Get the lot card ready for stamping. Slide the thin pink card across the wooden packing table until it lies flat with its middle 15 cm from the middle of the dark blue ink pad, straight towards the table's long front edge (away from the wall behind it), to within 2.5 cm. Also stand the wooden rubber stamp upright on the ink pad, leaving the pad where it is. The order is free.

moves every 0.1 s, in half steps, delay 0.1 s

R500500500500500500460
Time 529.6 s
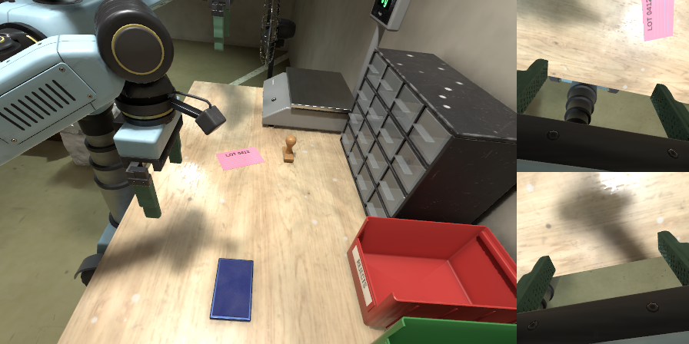C543 R464574324499600500496500400110e401552301 L477548429501600500497500400110e452520494

R504502510501502499460 L498500510
R509506524504504499460 L495500524e494486528
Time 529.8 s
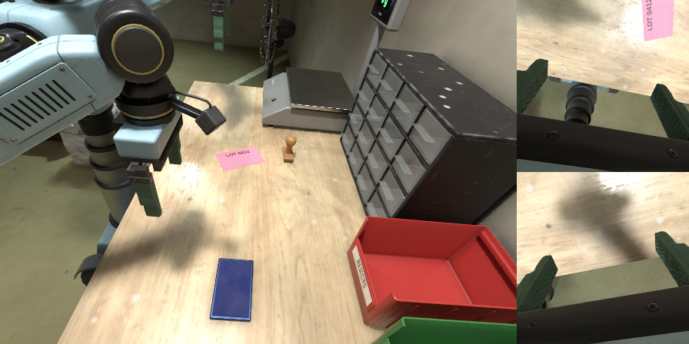C543 R464574324500600500496500400097e401552301 L477548429501600500497500400110e452520494

R518514549506508497460 L489500549e483470558
R529522574507514496460 L484498576e472460584
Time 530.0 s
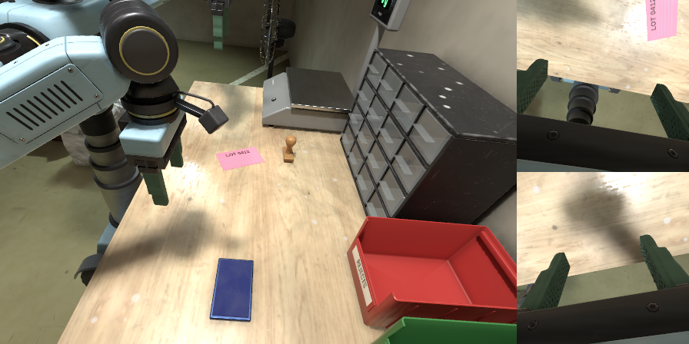C543 R466575327500600502494502400069e402552301 L476548432501600500497500400110e451519497

R535526593511518495460 L479498594499500501500e469470598
R538528599514518495460 L476500600e473490600
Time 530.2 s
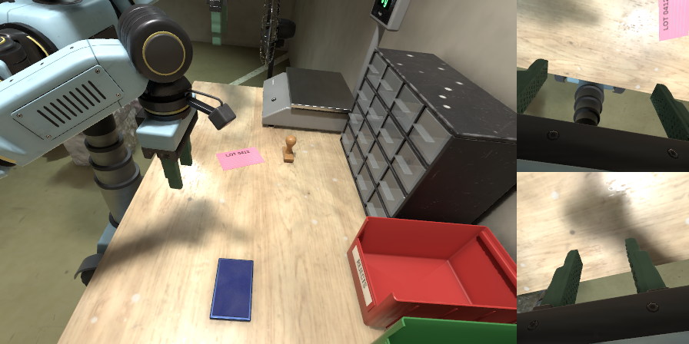C543 R469578336502600504488505401040e406552302 L474548441501600500496500400110e448515505

R538530599514518495467 L476500594500500503500e478506590
R538528599513518493500 L479500580e479510574
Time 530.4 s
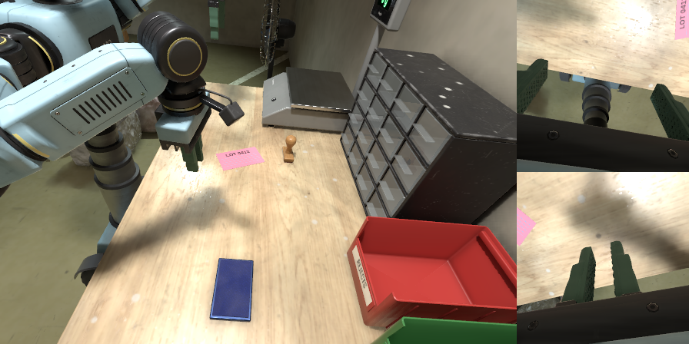C543 R473581347505599509481510402011e410554304 L471548452501600499496500400110e445513517

R538528599513520493500 L487500559
R540528600513520493500 L492498538
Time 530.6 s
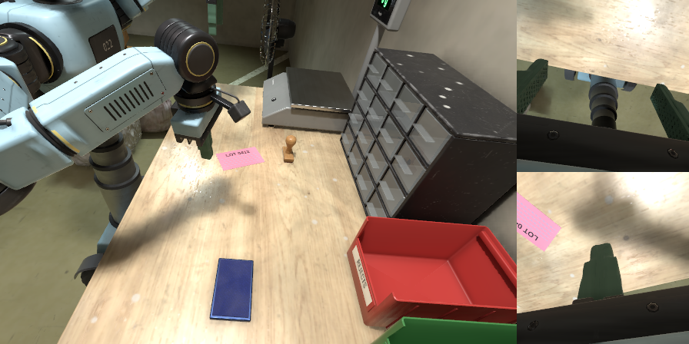C543 R477584358508599513475515404000e416555307 L469548460501600499496499400110e443514525

R538530599514518495500 L495498518
R538528599514518495500
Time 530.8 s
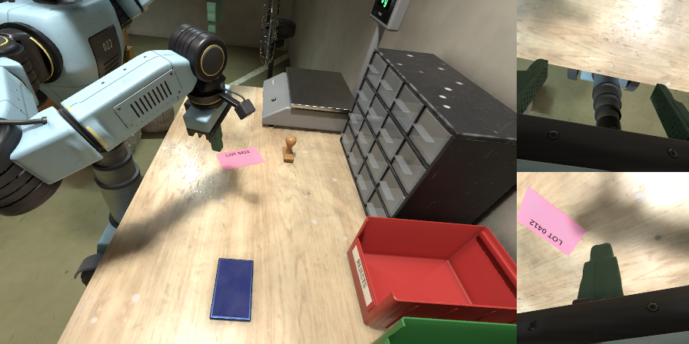C543 R481587369511598517468520407000e421556311 L468548463500600500496500400110e441515529

R540530595514522492500 L500500500
R540532592517526492500
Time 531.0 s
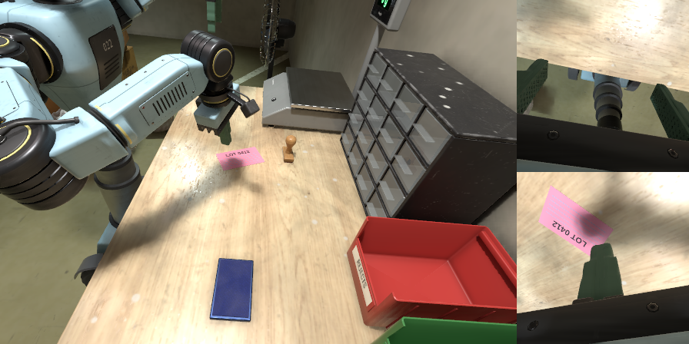C543 R485590379514597521462525411000e427559315 L468548463500600500496500400110e441515530

R534540586516522493500
R533550582510514493500 L500500500
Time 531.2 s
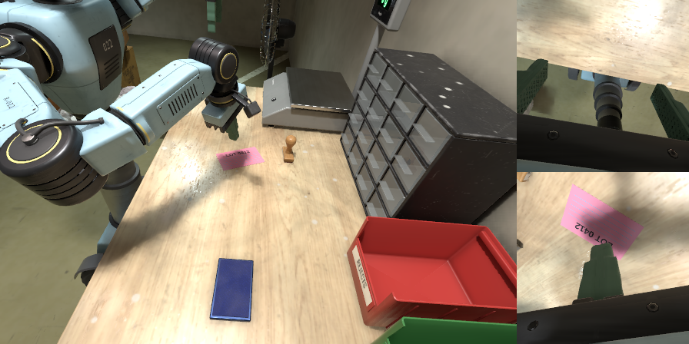C543 R490594389519595525454531417000e431561319 L468548463500600500496500400110e441515530

R526558566506508495500
R518562546
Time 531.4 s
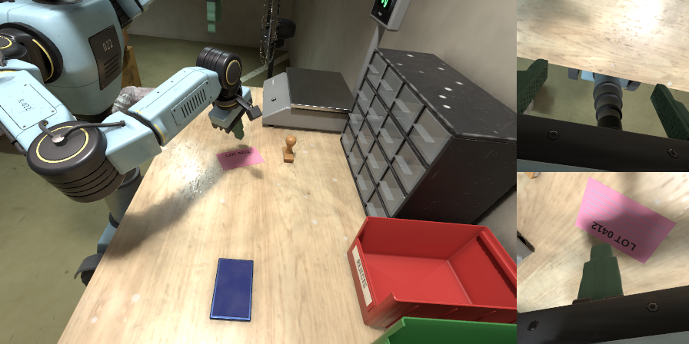C543 R493600398522594527452535420000e435564324 L468548463500600500496500400110e441515530

R511554523
R504538507500500500500
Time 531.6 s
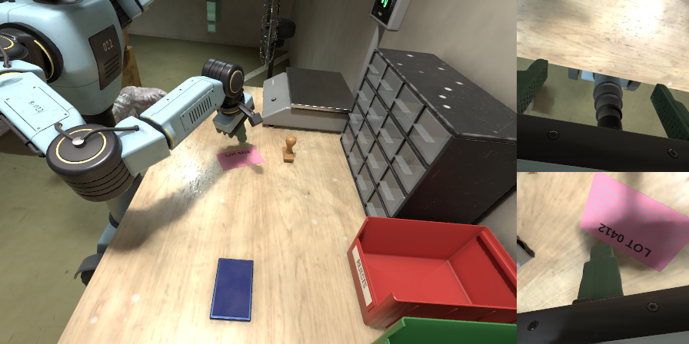C543 R494607402523593528451536420000e437568327 L468548464500600500496500400110e441515530

R500520500
hold
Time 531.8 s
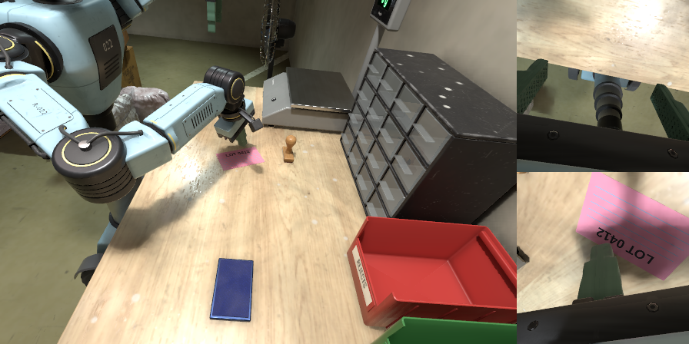C543 R495610402522593528451535420000e438570328 L468548463500600500496500400110e441515530

hold
R501500499
hold
R501504499
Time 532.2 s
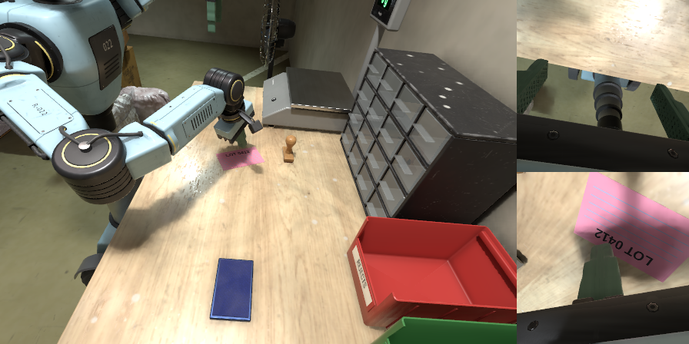C543 R495610402523593528451536420000e438570328 L468548463500600500496500400110e441515530

R503516497
R504528496
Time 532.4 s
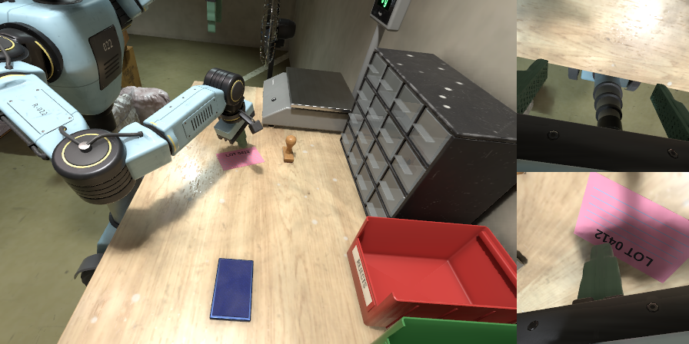C543 R495611402523593528451536420000e438570328 L468548463500600500496500400110e441515530

R504528496
R502524496
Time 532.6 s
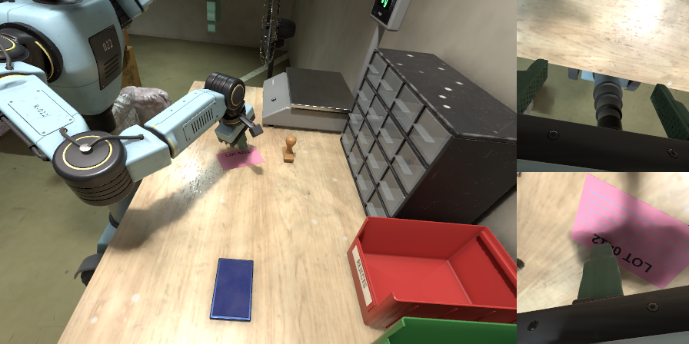C543 R495614402523593528451536420000e437572328 L468548463500600500496500400110e441515530

R501518499
R500514497
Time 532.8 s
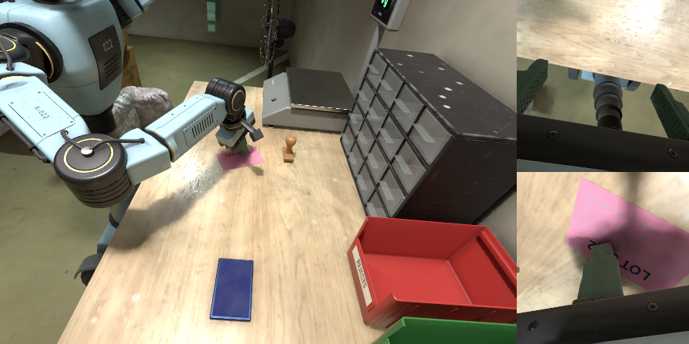C543 R496616401522593528451536420000e437573328 L468548463500600500496500400110e441515530

R497514491
R493514481
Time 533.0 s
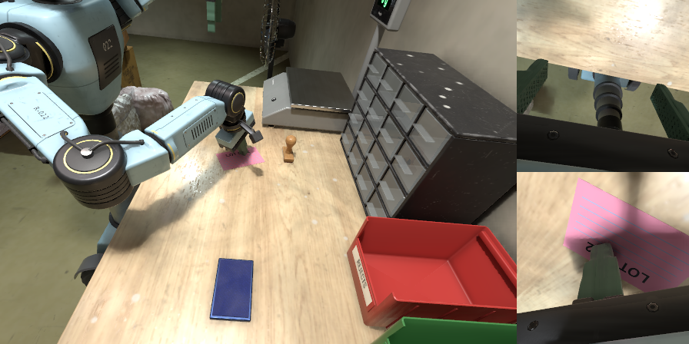C543 R496617401523593528451536421000e437573328 L468548463500600500496500400110e441515530

R487514463
R480514447
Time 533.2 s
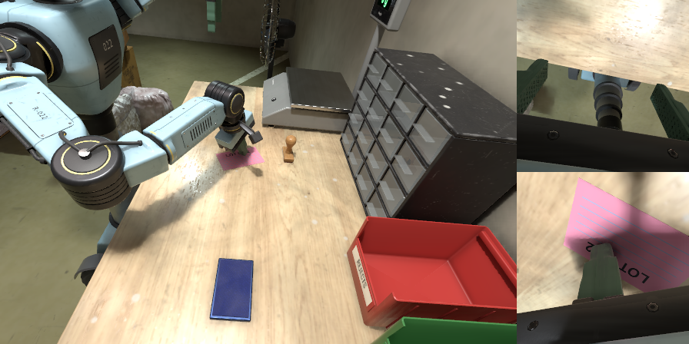C543 R495617401523593529451537421000e436573327 L468548464500600500496500400110e441515530

R478514441 L500500497
R476514443
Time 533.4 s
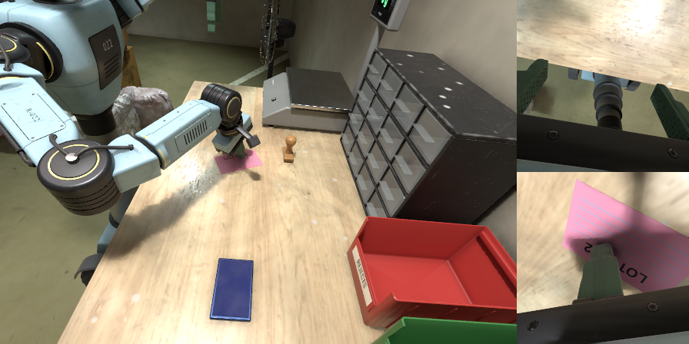C543 R494617396524593529451537421000e433573323 L468548464500600500496500400110e441515530

R478514441
R478516441
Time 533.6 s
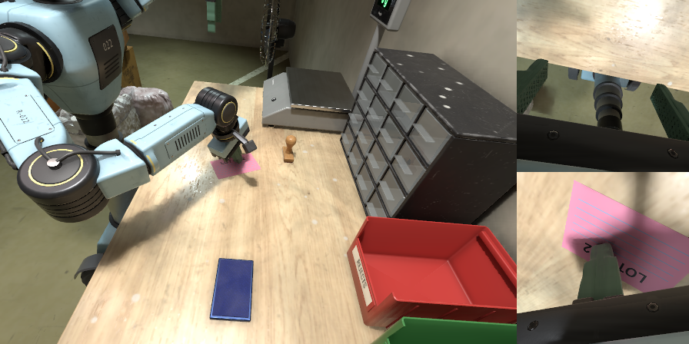C543 R492617391524593529451537421000e429573319 L468548464500600500496500400110e441515530

R476514443
R475514441
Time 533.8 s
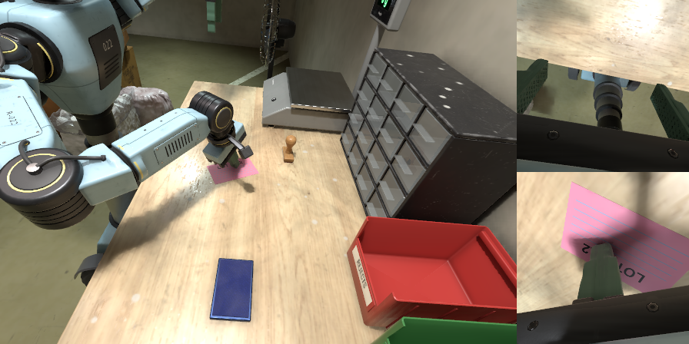C543 R490617385524593529452538421000e425572316 L468548464500600500496500400110e441515530

R476516440
R476514440
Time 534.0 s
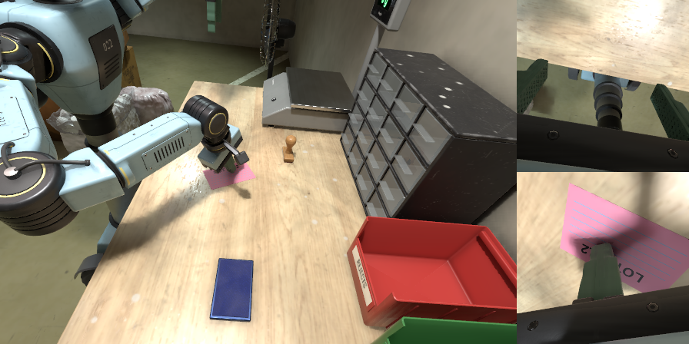C543 R487617380524593530451538421000e421571312 L468548464500600500496500400110e441515530

R476514443
R476514440
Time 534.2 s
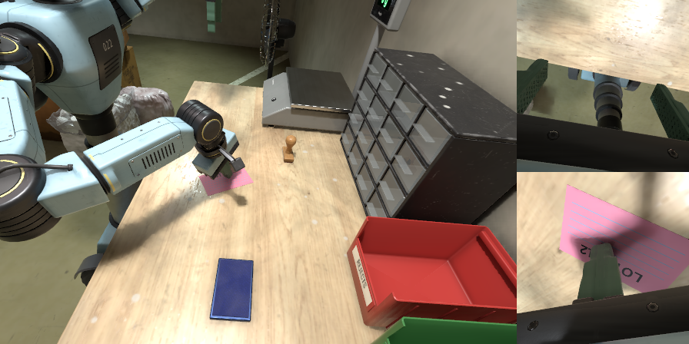C543 R485617375524593529452537421000e416570309 L468548464500600500496500400110e441515530

R476516440
R476516440
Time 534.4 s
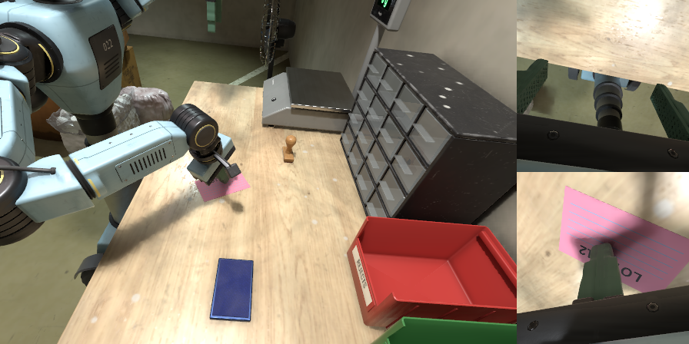C543 R483617369523593529451537421000e412569307 L468548464500600500496500400110e441515530

R475516438
R475516438
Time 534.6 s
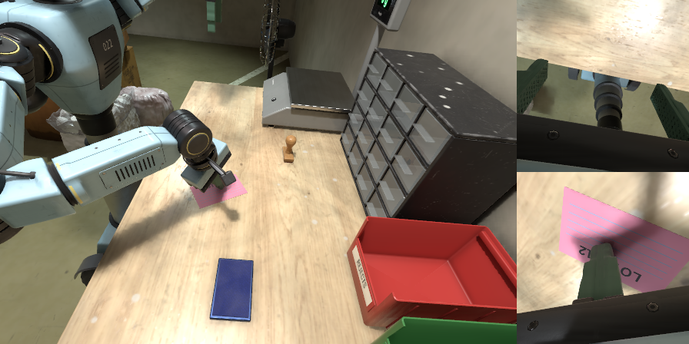C543 R481617364524593530452538421000e408568304 L468548464500600500496500400110e441515530

R475514441
R476514440
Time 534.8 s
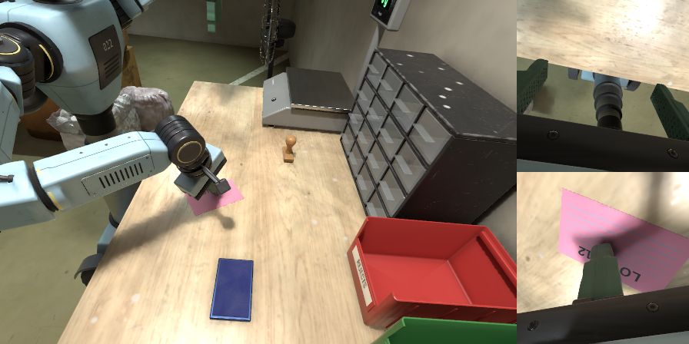C543 R479617359524593530452538421000e403567302 L468548464500600500496500400110e441515530

R476514440
R476514440
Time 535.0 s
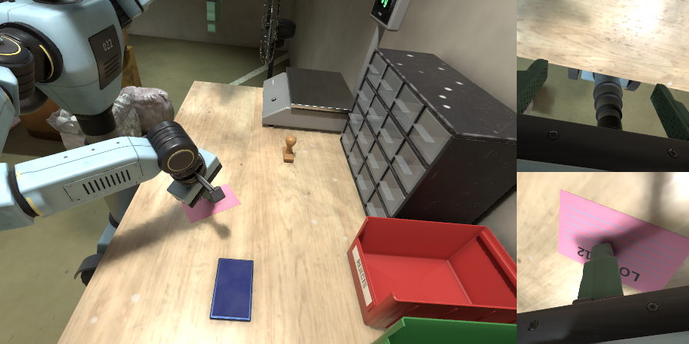C543 R477617353523593530452538421000e399565301 L468548464500600500496500400110e441515530

R476514440
R475512441
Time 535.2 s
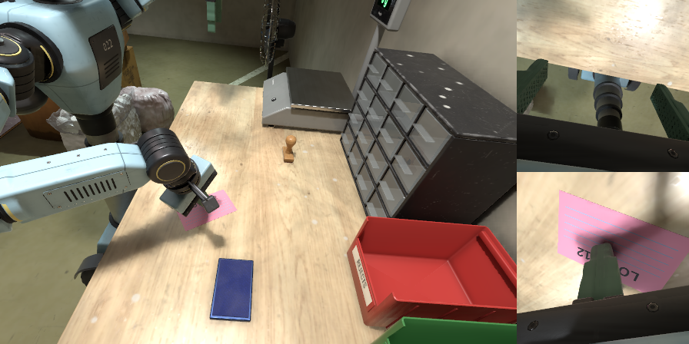C543 R475617348524592530451538421000e395564299 L468548464500600500496500400110e441515530

R476512440
R476514440
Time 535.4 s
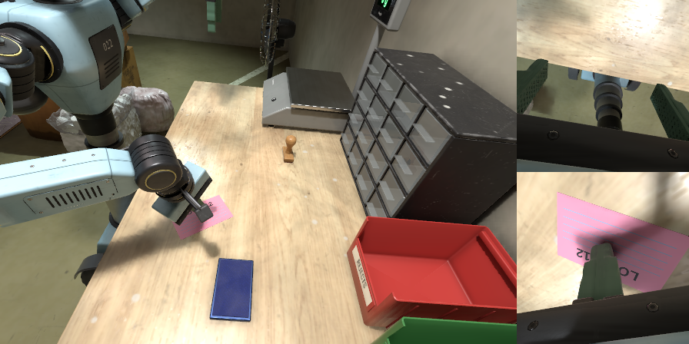C543 R473617343523593529451537421000e391562298 L468548464500600500496500400110e441515530

R476514443
R475514441
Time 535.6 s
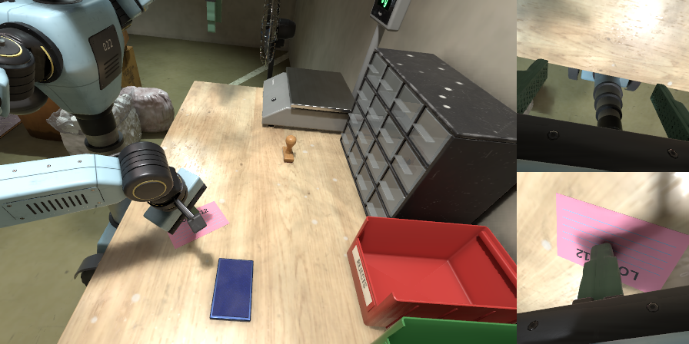C543 R471617337523593529451537421000e388561297 L468548464500600500496500400110e441515530

R476514440
R476514440
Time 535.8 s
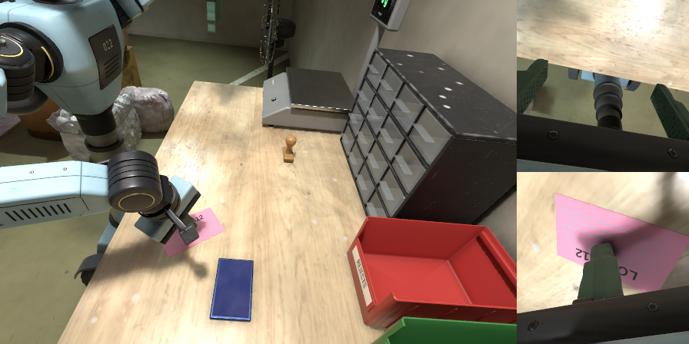C543 R469617332523593529452537421000e384559297 L468548464500600500496500400110e441515530

R476514440
R476514440
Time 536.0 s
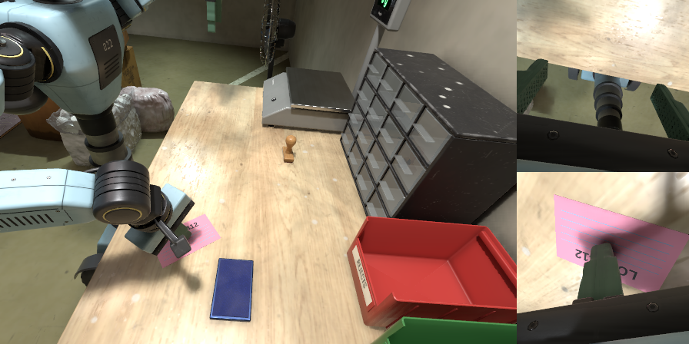C543 R467617327523593530451538421000e381557297 L468548464500600500496500400110e441515530

R475514438
R475514438496500501500
